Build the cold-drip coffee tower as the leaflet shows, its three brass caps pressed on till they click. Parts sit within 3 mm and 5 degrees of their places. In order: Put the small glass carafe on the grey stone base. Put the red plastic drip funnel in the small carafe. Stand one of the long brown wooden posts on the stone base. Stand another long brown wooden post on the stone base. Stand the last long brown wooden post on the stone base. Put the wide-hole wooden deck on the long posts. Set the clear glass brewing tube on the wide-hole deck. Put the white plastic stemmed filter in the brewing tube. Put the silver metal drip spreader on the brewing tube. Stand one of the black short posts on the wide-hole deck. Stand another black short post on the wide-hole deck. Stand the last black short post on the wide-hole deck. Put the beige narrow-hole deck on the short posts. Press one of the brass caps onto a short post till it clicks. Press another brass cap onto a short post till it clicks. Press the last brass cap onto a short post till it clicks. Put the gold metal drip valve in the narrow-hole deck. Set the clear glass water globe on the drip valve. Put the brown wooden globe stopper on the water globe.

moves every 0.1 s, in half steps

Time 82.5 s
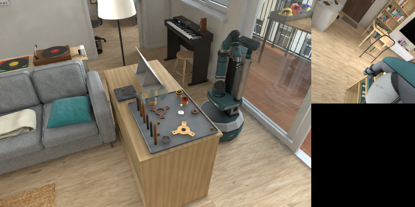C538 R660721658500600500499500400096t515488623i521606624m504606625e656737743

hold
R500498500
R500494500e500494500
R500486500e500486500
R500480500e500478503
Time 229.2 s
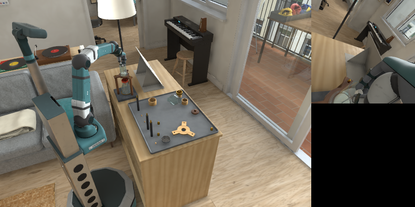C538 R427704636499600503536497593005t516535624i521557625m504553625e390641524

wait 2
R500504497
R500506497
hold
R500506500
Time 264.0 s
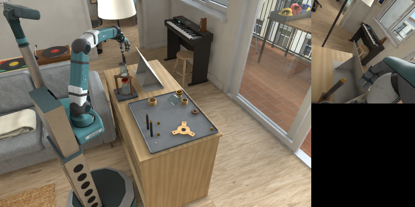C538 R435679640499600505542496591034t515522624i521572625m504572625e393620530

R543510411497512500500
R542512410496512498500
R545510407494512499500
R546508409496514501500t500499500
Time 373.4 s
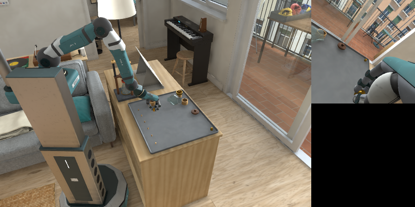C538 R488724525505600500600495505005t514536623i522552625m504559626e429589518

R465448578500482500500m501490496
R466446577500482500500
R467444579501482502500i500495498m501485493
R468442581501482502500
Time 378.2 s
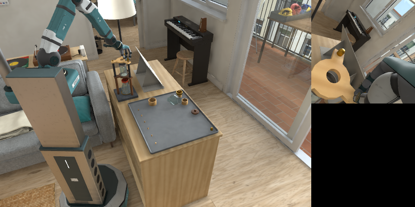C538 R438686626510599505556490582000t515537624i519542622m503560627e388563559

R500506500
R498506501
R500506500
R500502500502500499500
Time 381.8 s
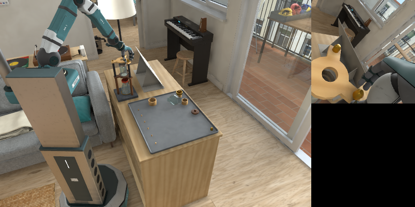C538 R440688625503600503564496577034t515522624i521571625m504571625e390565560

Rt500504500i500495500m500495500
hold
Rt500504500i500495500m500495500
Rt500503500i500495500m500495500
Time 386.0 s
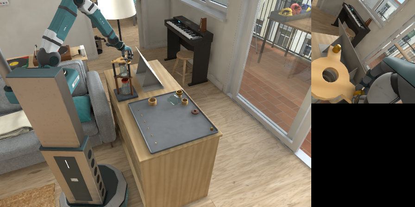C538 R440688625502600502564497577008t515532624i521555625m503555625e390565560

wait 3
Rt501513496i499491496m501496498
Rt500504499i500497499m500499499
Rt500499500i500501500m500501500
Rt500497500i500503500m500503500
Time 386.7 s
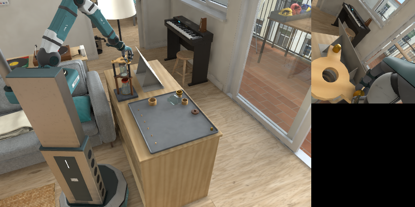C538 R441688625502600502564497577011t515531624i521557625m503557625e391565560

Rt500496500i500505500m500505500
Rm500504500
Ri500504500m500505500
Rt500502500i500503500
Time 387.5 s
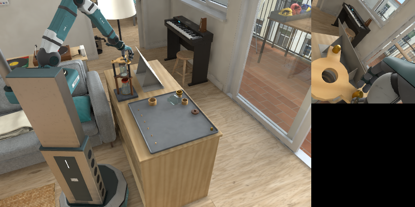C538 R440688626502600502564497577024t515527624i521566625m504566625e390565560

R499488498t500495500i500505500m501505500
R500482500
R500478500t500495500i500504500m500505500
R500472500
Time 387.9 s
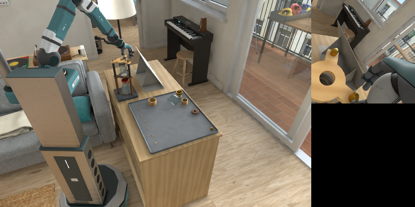C538 R440684625502600502564497577033t515523624i521571625m504571625e389563558

R499468498
R499466498
R499470498
R500482500
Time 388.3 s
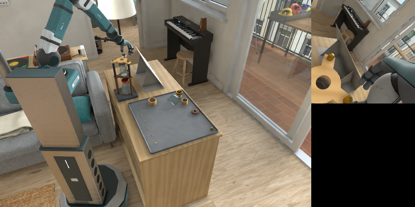C538 R440677625502600503564497577036t515521624i521572625m504573625e386560555

R500494500
hold
R500500500
B499500500
B491500500
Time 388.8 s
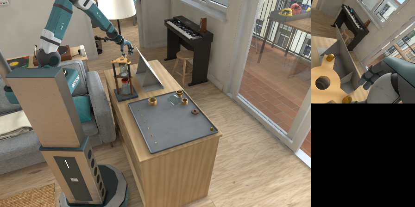C538 R440677625502600502564497577036t515521624i521572625m504573625e386559554

B477500500
B461500500
B449500501
B443500501
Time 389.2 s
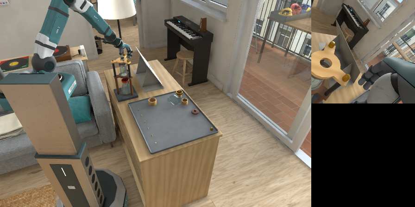C538 R439677608502600502564497577036t515521624i521572625m504573625e385559540

B445500501
B453500501
B465500500
B481500500
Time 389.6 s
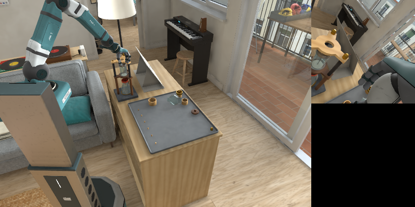C538 R438677590502600503564497577036t515521624i521572625m504573625e384559521

B494500497
B501500490
B501500479
R502498496 B501500468
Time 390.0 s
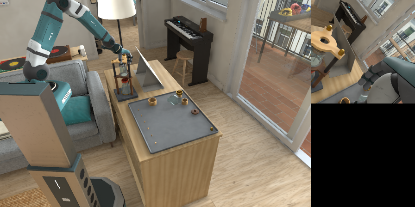C538 R443677587502600502566497575036t515521624i521572625m504573625e386559518

R503498493 B500500458
B500500449
B500500441
R501500502 B500500434
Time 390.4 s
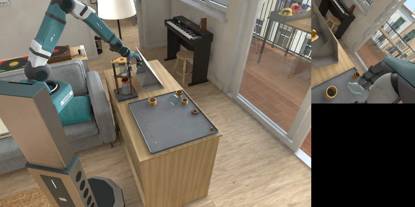C538 R460677571503600502577497564036t515521624i521572625m504573625e393559513

B500500429
R500500497 B500500424
B500500420
R502500499 B500500416
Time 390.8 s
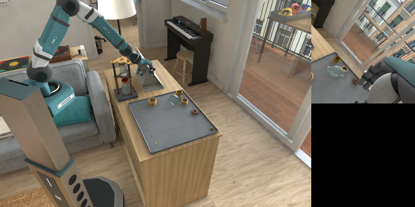C538 R481677544503600501589497545036t515521624i521572625m504573625e402559503

B500500414
B500500414
B500500417
B500500419
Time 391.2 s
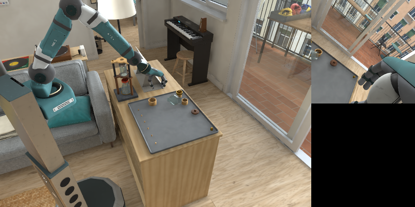C538 R497677510503600500597497522036t515521624i521572625m504573625e410559489

B500500422
B500500427
R500500500 B500500433
B500500440
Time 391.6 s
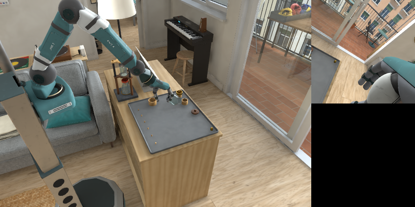C538 R503677479503600500600497502036t515521624i521572625m504573625e414559476

B500500449
R498500501 B500500457
B500500467
B500500476
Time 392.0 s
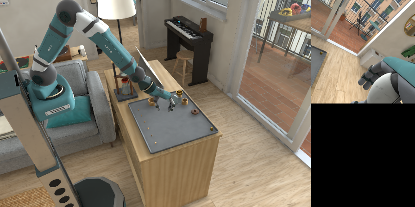C538 R504677462503600499599497490036t515521624i521572625m504573625e415559467

B500500487
R500500503 B503500495
B515500500
R501500502 B531500501
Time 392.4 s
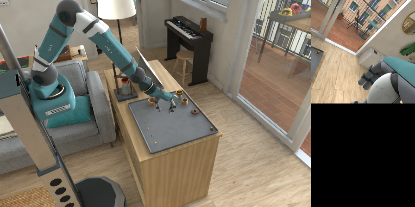C538 R506676461504600500599496489036t515521624i521572625m504573625e417559467

B546500501
B553500501
B552500501
B543500501
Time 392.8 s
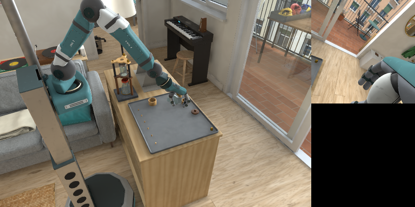C538 R525677472503600499599497489036t515521624i521572625m504573625e434559477

B528500500
hold
hold
hold
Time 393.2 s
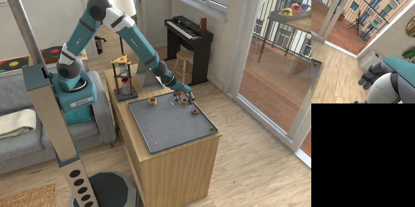C538 R529677474503600499599497489036t515521624i521572625m504573625e440559481

hold
hold
hold
hold
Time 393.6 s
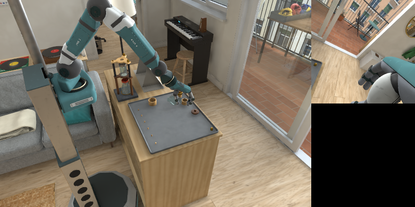C538 R529677475503600499599497489036t515521624i521572625m504573625e440559481

hold
R500502500
R501510502e500510500
R500520500e500520500
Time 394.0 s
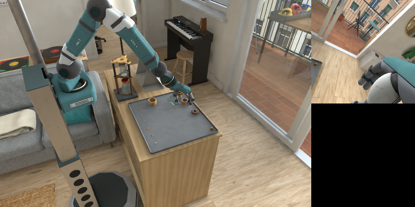C538 R529678475503600499599497489036t515521624i521572625m504573625e440560481

R500528500e500530500
R500534500e500536500
R500544500e500542500
R500552500e504548499
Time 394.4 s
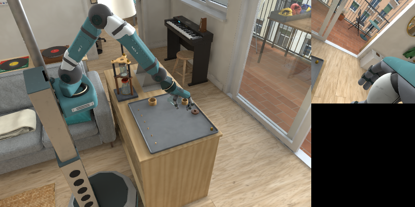C538 R529687474503600499599497489036t515521624i521572625m504573625e440567481

R500554500e507550500
R500548500e503546500
R500542500e500544500
R500542500e498542501
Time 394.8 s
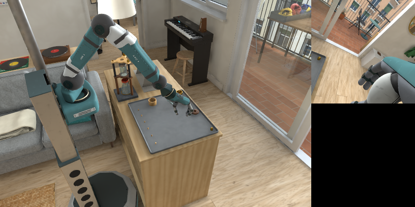C538 R529697474503600499599497489036t515521624i521572625m504573625e441577481

R500544500e500544500
R500544500e500544500
R500542500e498542501
R500542500e500542500
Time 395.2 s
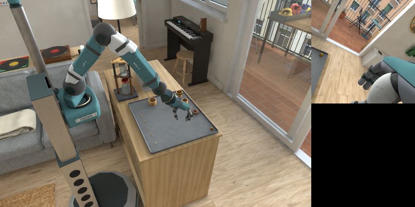C538 R529706474503600499599497489036t515521624i521572625m504573625e441586481

R500542500e500542500
R500542500e500542500
R500540500e498542501
R500542500e500544500
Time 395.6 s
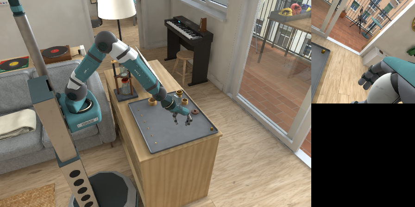C538 R529714474503600499599497489036t515521624i521572625m504573625e441595481

R500542500e500544500
R500546500e500544500
R500546500e500546500
R500546500e500546500
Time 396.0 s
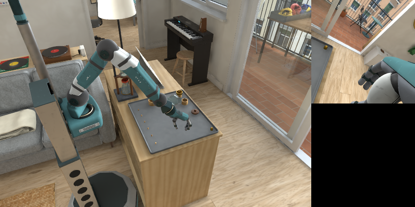C538 R529724474503600499599497489036t515521624i521572625m504573625e441604481

R500544500e500544500
R500544500e500544500
R500542500e498542501
R500542500e500542500
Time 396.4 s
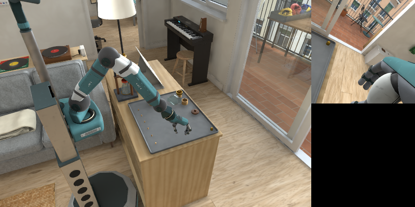C538 R529733474503600499599497489036t515521624i521572625m504573625e441613481

R500540500e498542501
R500544500e500544500
R500544500e500544500
R500544500e500542500
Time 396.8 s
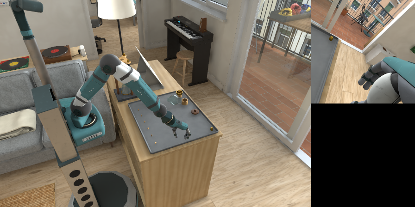C538 R529742474503600499599497489036t515521624i521572625m504573625e441622481

R500538500e497540500
R500532500e493538500
R498522501e493530500
R498514501
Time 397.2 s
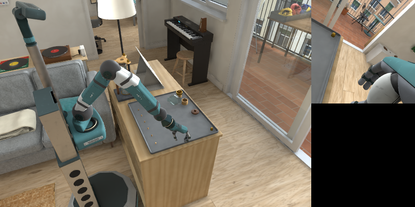C538 R529748475503600499599497489036t515521624i521572625m504573625e440630481

R500506500
hold
hold
hold
R507502507500498500500
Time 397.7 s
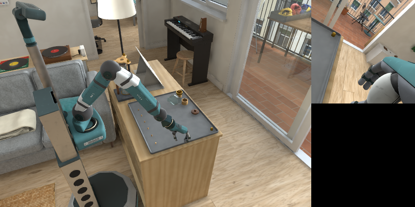C538 R529748475503600499599497489036t515521624i521572625m504573625e440630481

R518504515500496500500
R530504525500494500500
R537502532500494500500
R546502541500492500500
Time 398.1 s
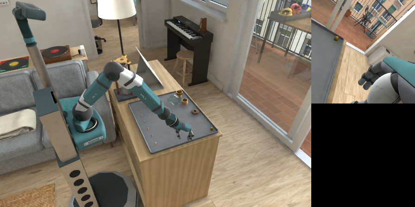C538 R535749480503600500600497493036t515521624i521572625m504573625e443633482

R552504547499490498500
R561504553500490497500
R565504555500490497500t501501500
R566504559502490499500t501505500i500498500m500498500
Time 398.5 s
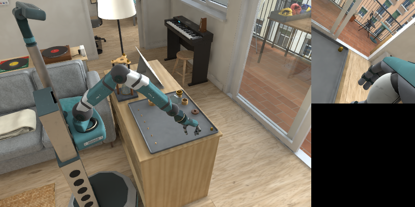C538 R548749490504600500600496501036t515521624i521572625m504573625e450639486

R565506562502490499500t500501500i500501500m499500500
R565508562500490497500t500505500i500498500m500498500
R565508562500490497500t500499500i500501500m499500500
R566506559500492497500i500499500m500499500
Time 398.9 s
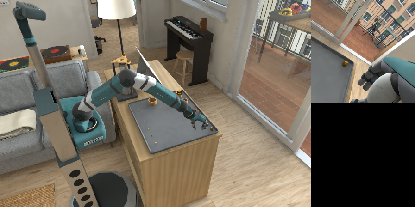C538 R562751503504600500600496507032t515525624i521571625m504571625e457648491

R564504557500492497500
R567512554499492498500
R567522551500494500500
R563532541502496499500
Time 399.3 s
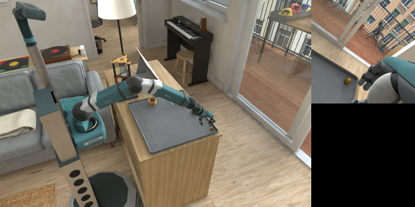C538 R575754513504600500599496512033t515523624i521571625m504571625e465662496

R557536533500496497500
R549534524
R540530519
R528524512
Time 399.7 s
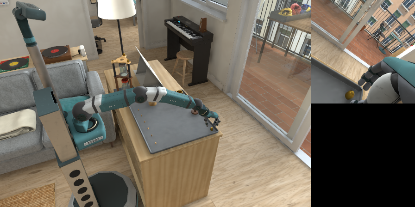C538 R585761518504600500599496514033t515523624i521571625m504571625e471680498

R519518506
R509508503
hold
hold
R500500500
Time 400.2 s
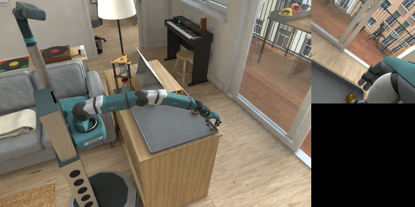C538 R587762518505600501599495514033t515523624i521571625m504571625e472686498

R502502499500500500500t500504500i500496500m500495500
R502506499
R499512498t500504500i500496500m500495500
R499514498i500499500m500499500
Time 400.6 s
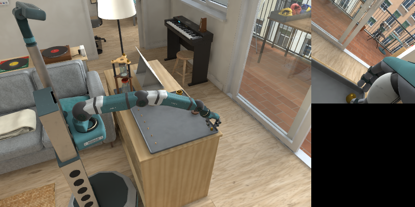C538 R587763518505600501599495514025t515526624i521567625m504566625e472687498

R500514500t501509498i500495499m500497499
R500516500t500502500i500499500m500499500
R500516500t500508498i500494499m500496499
R500514500t499499500i500500501m500499500
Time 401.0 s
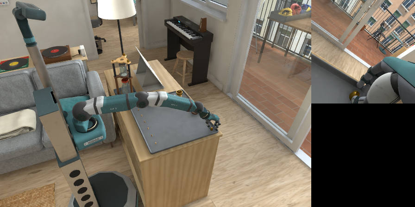C538 R587767518505600501599495514018t516531623i521564625m504564625e472690498

R500514500t499497501i500501501m500501501
R500514500m500502501
R500512500
hold
